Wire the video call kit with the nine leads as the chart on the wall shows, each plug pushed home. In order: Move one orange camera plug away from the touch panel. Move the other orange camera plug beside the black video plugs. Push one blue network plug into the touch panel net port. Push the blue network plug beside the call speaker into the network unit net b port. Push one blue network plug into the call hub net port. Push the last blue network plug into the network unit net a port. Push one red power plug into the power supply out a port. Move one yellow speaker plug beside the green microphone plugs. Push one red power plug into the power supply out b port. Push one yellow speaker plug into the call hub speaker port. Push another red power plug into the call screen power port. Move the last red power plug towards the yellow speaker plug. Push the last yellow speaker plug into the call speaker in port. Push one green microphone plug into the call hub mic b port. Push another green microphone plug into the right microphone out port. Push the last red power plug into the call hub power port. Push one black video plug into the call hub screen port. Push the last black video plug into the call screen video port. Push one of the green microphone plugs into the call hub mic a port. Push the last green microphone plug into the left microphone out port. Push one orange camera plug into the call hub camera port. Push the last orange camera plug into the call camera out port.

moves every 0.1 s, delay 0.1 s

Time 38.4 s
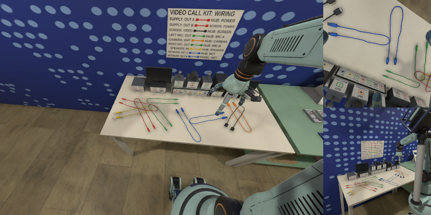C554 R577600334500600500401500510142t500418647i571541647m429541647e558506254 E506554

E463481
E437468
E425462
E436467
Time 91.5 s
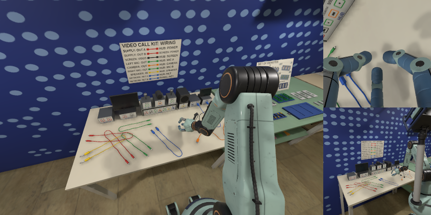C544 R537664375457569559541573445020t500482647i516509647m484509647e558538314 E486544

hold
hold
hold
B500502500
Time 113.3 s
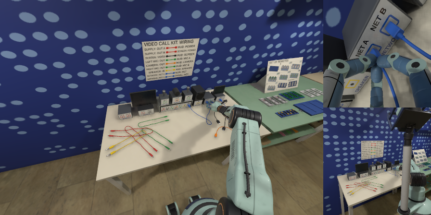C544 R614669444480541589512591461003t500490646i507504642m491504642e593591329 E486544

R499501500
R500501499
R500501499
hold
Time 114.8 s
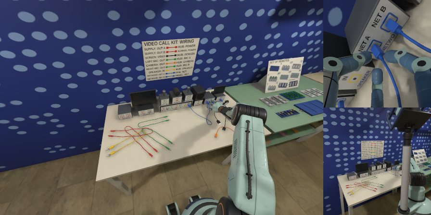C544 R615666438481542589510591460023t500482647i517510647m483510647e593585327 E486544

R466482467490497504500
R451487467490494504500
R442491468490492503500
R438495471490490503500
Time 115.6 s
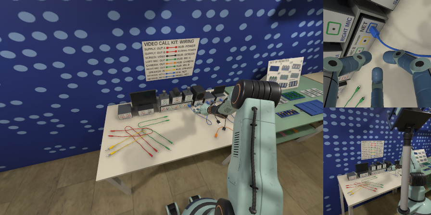C544 R571658413460560569515579440020t500482647i516510647m484510647e576552321 E486544

R433501482494485501500
R433502482494484500500
R434502483495484500500
R434502483495483499500
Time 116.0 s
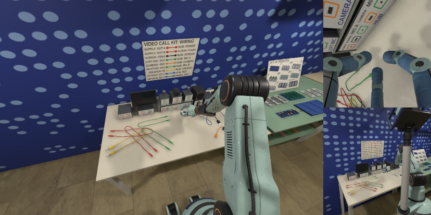C544 R541659404447566554529574439020t500482647i516510647m484510647e564548321 E486544

R434502483496483499500
R432503483497483499500
R434504484498483499500
R434503483498483498500
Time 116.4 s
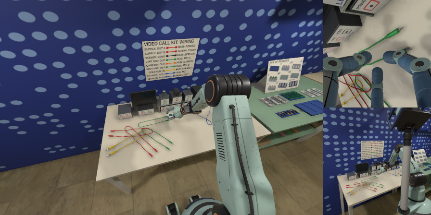C544 R512660396437569535545570444020t500482647i516510647m484510647e551547321 E486544

R434502482499483498500
R435502483500484498500
R435502483501484499500
R434502483502483499500
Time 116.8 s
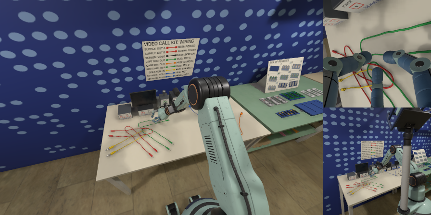C544 R483661388433572518560567457020t500482647i516510647m484510647e538550321 E486544

R434502482503484499500
R435503482503485499500
R434502481504485499500
R435502482505486500500
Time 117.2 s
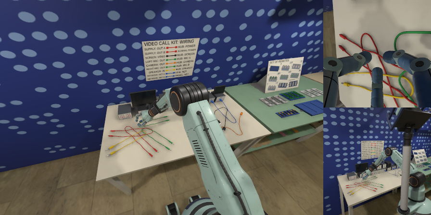C544 R454662380432573505570567476020t500482647i516510647m484510647e523555320 E486544

R439502483505488501500
R447503486504490502500
R453503488504491502500
R460502489505492503500
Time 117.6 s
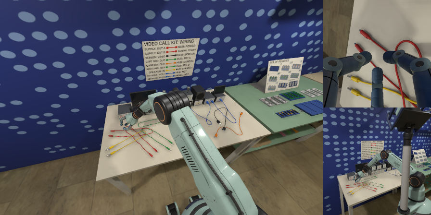C544 R428664372431572497572569493020t500482647i516510647m484510647e510562318 E486544

R468501491506493504500
R483500496504496503500
R495500499
hold
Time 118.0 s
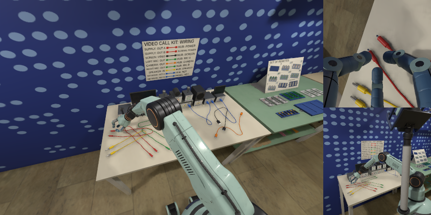C544 R417664369429570495570572504020t500482647i516510647m484510647e503568317 E486544

hold
R491506503
R482512506
R482516505
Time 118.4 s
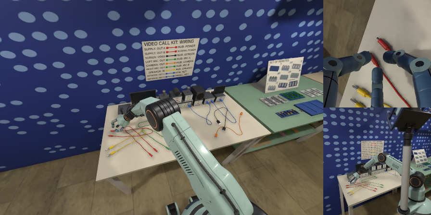C544 R414666370428570495570572504020t500482647i516510647m484510647e502570317 E486544

R487517504501501501500
R493517502
R498516501
R500513500500501500500
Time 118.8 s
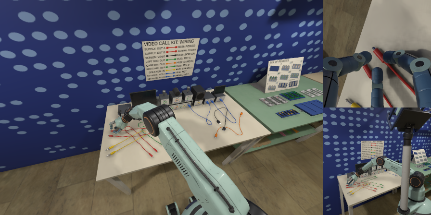C544 R409673371428569496569572504020t500482647i516510647m484510647e499579318 E486544

R500508500
R500505500
R500503500i500501500
hold
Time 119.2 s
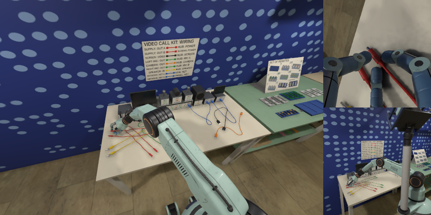C544 R409676372428569497569572503019t500482647i515507646m485507646e498582318 E486544

hold
Rt500508500i486493493m514493493
Ri485493492m515493492
hold
Ri492498496m507498496
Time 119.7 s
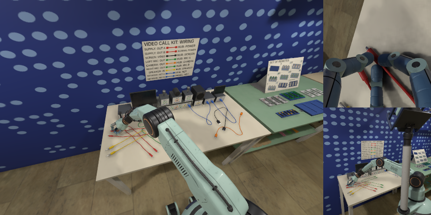C544 R409676371428569497569572503003t500488647i508503643m492503643e498582318 E486544

Rt500502499
Rt500503499
Rt500504499
hold
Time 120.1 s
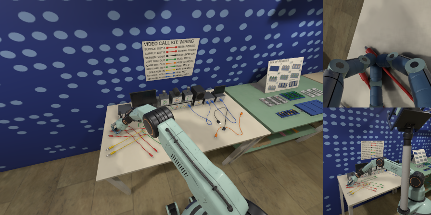C544 R409676371428569497569572503002t500490647i508502643m492503642e498582318 E486544

Rt500504499m508498496
hold
hold
R500494500
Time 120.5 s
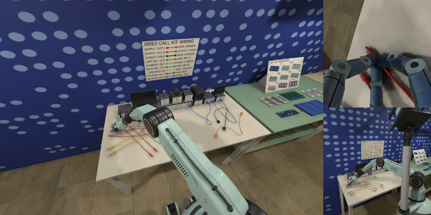C544 R409676371428569497569572503001t500491647i508503643m492503643e498582318 E486544

R500487500
R500478499
R500474499
R500483500
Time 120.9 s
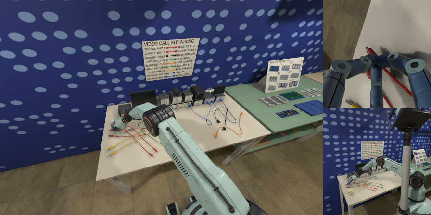C544 R409671371428569497569572503001t500491647i508503643m492504643e499578317 E486544

hold
R499500500
hold
R501499500500502500500
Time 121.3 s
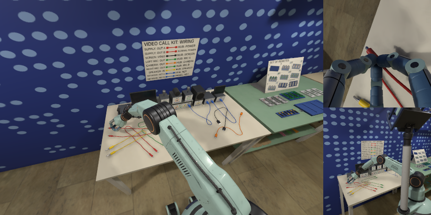C544 R409666371428569497569572503001t500491647i508503643m492504643e499575317 E486544

R504494502498510500500
R508489504496519500500
R511491504494527498500
R512496503494532497500
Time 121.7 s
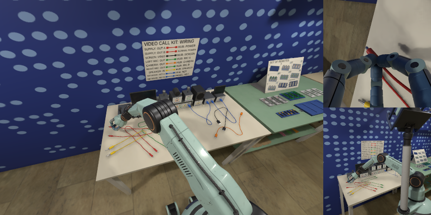C544 R411664372428569506569572490001t500491647i508503643m492503643e500569315 E486544

R512499503495533496500
R511501503497532495500
R511501504503527493500
R511502504508523490500
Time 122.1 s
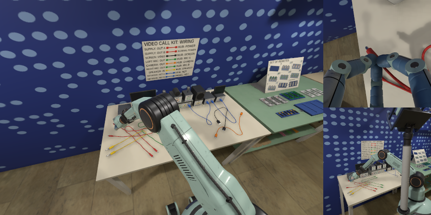C544 R416663375441574532559567454001t500491647i507503643m492504643e499559309 E486544

R510504504507525492500
R508506505504529497500
R504507510503533502500
R500508515503532504500
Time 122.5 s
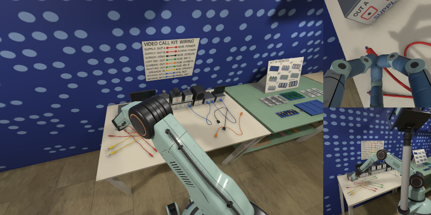C544 R421664378465575556544566439001t500491647i507503643m492504643e493558303 E486544

R497510520504522504500
R496511523504510503500
R498507516
R499503506
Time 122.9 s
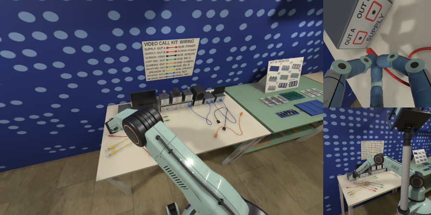C544 R421668386482571568518571432001t500491647i507503643m492504643e487569303 E486544

R499500501501500500500
hold
R500500501
R498499504
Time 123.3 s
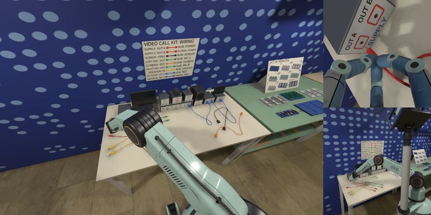C544 R421669388482570569518571432001t500491647i507503643m492504643e486571304 E486544

R497499506
R498500505
R499500504
R499500504
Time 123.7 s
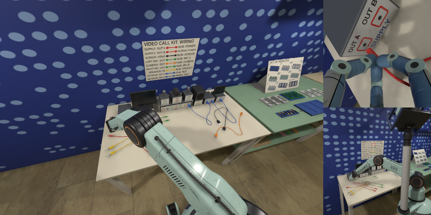C544 R420669390482570569518571432001t500491647i507503643m492504643e486572304 E486544

R499500504
R499500505
R499500504
R499500503
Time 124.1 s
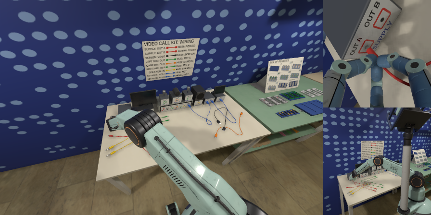C544 R420669391482570569518571432001t500492647i507504643m492504643e486574305 E486544

hold
hold
R500501502507501502500
R501501501513501503500
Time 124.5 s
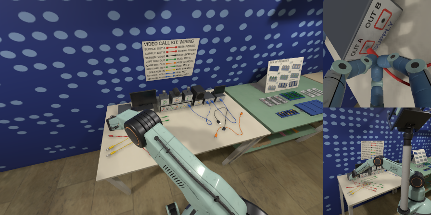C544 R420669392482569570518572433001t500492647i507505643m492505643e486574305 E486544

R500501500516500504500
R500501500516500504500
R499502501516500504500t500498500
R498501502515499504500
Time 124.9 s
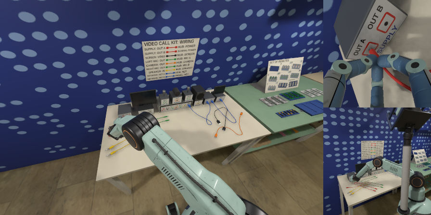C544 R420669392479551584513586451001t500493647i508505643m492505643e484576304 E486544

R498500504510499503500
R498499507
R497499511
R497500514
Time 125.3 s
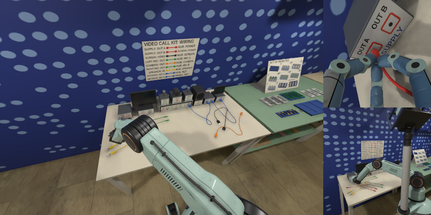C544 R419669393477541588511591461002t500491647i508505643m492504643e483580303 E486544

R497500514
R497499516
hold
R497500514
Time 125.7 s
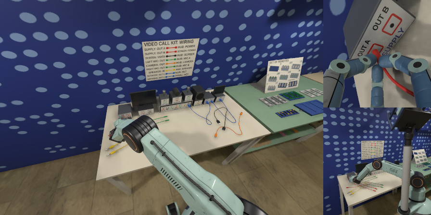C544 R419669394477541588511591460004t500491647i509506642m492506642e482581305 E486544

R498501509
R499501504
R500501502
R500500501
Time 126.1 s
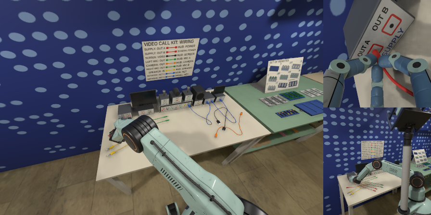C544 R419669393477541588511591460003t500491647i508505643m492505643e483580304 E486544

R500499501
hold
hold
Rt500491500i509505504m491506504
Ri511506505m490507505
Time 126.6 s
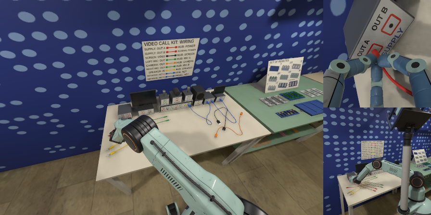C544 R420669393477541588511591461003t500490647i508504643m492504643e483580303 E486544

R500499499t500493500i512507505m489508505
R501498495i504503502m496502502
R503489487498500500500i499500500m501499500
R504483480496502501500i497499499m502498499
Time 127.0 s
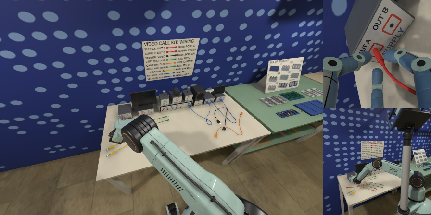C544 R420668391477541588511591461024t500482647i518511648m482511648e483579303 E486544

R504484477492510509500m502499499
R504491477489519517500i499499499
R503495479488523521500
R502497482488524521500
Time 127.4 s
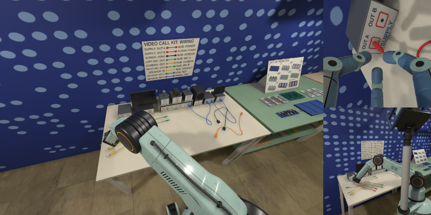C544 R422662381485548586486585450020t500482647i516509647m484509647e483569298 E486544

R503498484488524521500
R502498485489525521500
R502498487489525521500
R502499487489525520500
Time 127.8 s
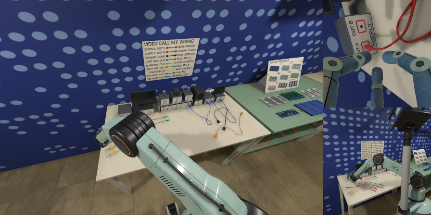C544 R424662374498560580442565450020t500482647i516509646m484509647e481566294 E486544

R501500488489525520500
R501500489489525520500
R502499489489525518500
R502498490489526518500
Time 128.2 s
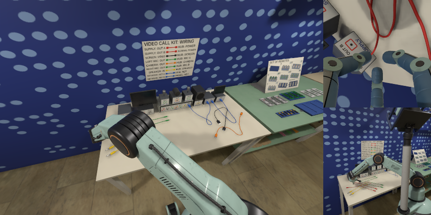C544 R424662369506573568411535471020t500482647i516509646m484509647e481564293 E486544

R502499490489526518500
R502500490489526517500
R502500490488527517500
R502500491487526516500
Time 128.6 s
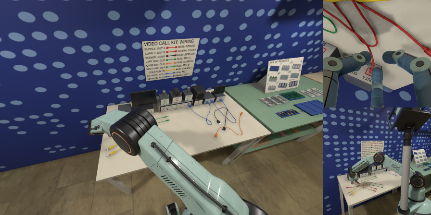C544 R425662363509585551400507506020t500482647i516509646m484509647e483562294 E486544

R503500491487527516500
R503499491487528515500
R503499491486527514500
R503500491485527514500
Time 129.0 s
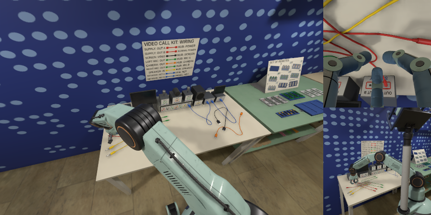C544 R426662359505595531412489547020t500482647i516509646m484509647e486560297 E486544

R503501491485527512500
R503501491485528511500
R503501491485527511500
R503501491484527510500
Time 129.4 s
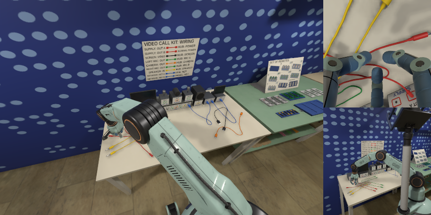C544 R427663354495599509442490581020t500482647i516509646m484509647e490559300 E486544

R504501490483527509500
R504501490482528508500
R504501490481528508500
R504502489481527507500
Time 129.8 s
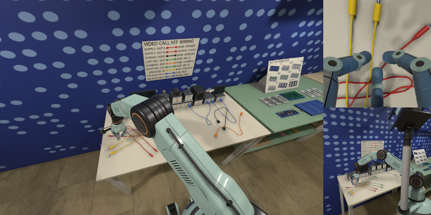C544 R428663349481597488482508598020t500482647i516509646m484509647e494558304 E486544

R504502489480526506500
R504501489480526505500
R504501488480526504500
R504502487478527503500
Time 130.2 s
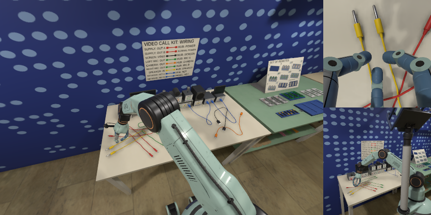C544 R429663343465589472519536591020t500482647i516509646m484509647e499558308 E486544

R504502486478526503500
R504502485478525502500
R505502483478524501500
R505502482478522501500
